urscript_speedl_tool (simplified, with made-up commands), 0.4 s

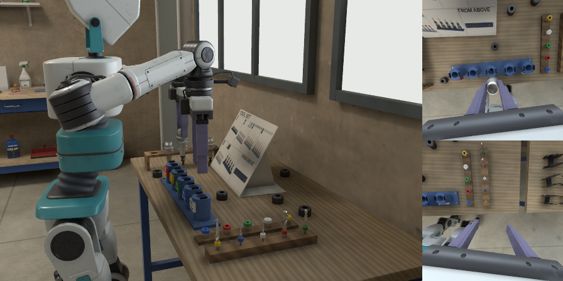R -30 290 955, 0 100 0, 15 0 -99, 80. L -105 319 1417, -1 100 1, 37 1 -93, 31. Base. Camera 580, 0 24 97, 100 1 0

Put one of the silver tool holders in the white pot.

right: speedl(in_tool([0.000, 0.000, 0.000, 0.00, 0.00, 0.00]), a=5)
right: rq_move(95)
left: speedl(in_tool([0.001, 0.229, 0.001, 0.00, 0.00, -0.10]), a=5)
left: rq_move(255)
set_base([0.000, 0.000, 0.000])
